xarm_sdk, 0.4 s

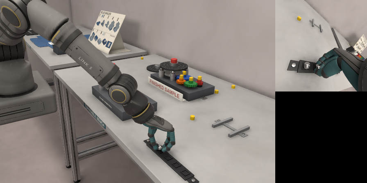R 384 -433 23, 0 0 -100, 84 -55 0, 11, tips 13 24 104, 18 50 106, 3 47 105. Base. Camera 15 -911 457, 47 79 -40, 86 -52 0
arm.set_servo_cartesian([383.7, -433.3, 22.5, 179.9, -0.3, 56.9])
arm.set_gripper_position(120)
arm.move_thumb(12.6, 24.5, 104.4)
arm.move_index(18.4, 49.6, 105.9)
arm.move_middle(3.4, 47.4, 104.8)
base.move(0.0, 0.0, 0.0)

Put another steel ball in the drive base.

arm.set_servo_cartesian([385.4, -424.5, 74.1, 179.9, -0.3, 56.9])
arm.set_gripper_position(0)
arm.move_thumb(13.7, 32.8, 102.5)
arm.move_index(17.4, 41.6, 103.9)
arm.move_middle(3.6, 45.1, 104.2)
base.move(-0.1, -0.1, 0.0)
